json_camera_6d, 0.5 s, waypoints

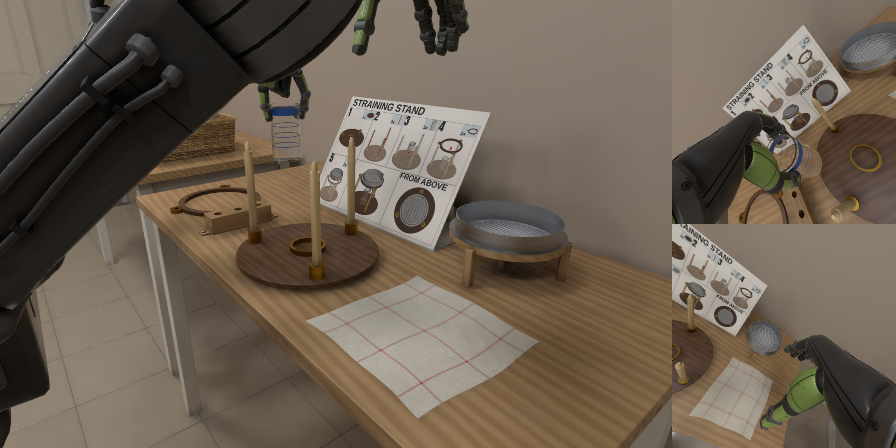R 75 -212 521, 1 93 37, 82 -22 53, 96, tips 15 -12 123, 21 106 124, 4 106 125, -13 107 122, -28 104 102. L -102 -221 882, 1 92 38, -84 21 -50, 51, tips 15 -13 124, 24 -79 125, 7 -79 125, -10 -42 56, -22 -42 51. Base. Camera 395, -1 -93 -38
{"right": {"position": [0.075, -0.212, 0.521], "rotation": [-0.576, -0.301, 0.760, 0.818, -0.219, 0.532], "gripper": 0.096, "thumb": [0.015, -0.012, 0.123], "index": [0.021, 0.106, 0.124], "middle": [0.004, 0.106, 0.125], "ring": [-0.013, 0.107, 0.122], "little": [-0.028, 0.104, 0.102]}, "left": {"position": [-0.102, -0.221, 0.882], "rotation": [0.539, 0.318, -0.780, -0.843, 0.210, -0.496], "gripper": 0.051, "thumb": [0.015, -0.013, 0.124], "index": [0.024, -0.079, 0.125], "middle": [0.007, -0.079, 0.125], "ring": [-0.010, -0.042, 0.056], "little": [-0.022, -0.042, 0.051]}, "base": [0.000, 0.000, 0.000]}

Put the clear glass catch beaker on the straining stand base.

{"right": {"position": [0.075, -0.211, 0.520], "rotation": [-0.576, -0.302, 0.760, 0.818, -0.221, 0.532], "gripper": 0.096, "thumb": [0.015, -0.012, 0.123], "index": [0.021, 0.106, 0.124], "middle": [0.004, 0.106, 0.125], "ring": [-0.013, 0.107, 0.122], "little": [-0.028, 0.104, 0.102]}, "left": {"position": [-0.063, -0.185, 0.808], "rotation": [0.538, 0.317, -0.781, -0.843, 0.210, -0.495], "gripper": 0.036, "thumb": [0.016, -0.028, 0.123], "index": [0.023, -0.071, 0.125], "middle": [0.006, -0.072, 0.123], "ring": [-0.011, -0.042, 0.057], "little": [-0.021, -0.042, 0.051]}, "base": [0.000, 0.000, 0.000]}
